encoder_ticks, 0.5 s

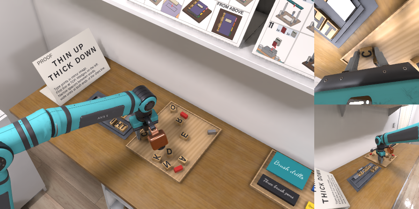R joints 22 8 99 0 72 101, 682 -249 31, 0 0 -100, 84 -55 0, 45. Base. Camera 13 -717 1137, 57 34 -75, 52 -85 1
2296,2142,3180,2047,2868,3202,45,0,0,2048

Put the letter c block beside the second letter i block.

2296,2143,3179,2047,2870,3202,32,0,0,2048
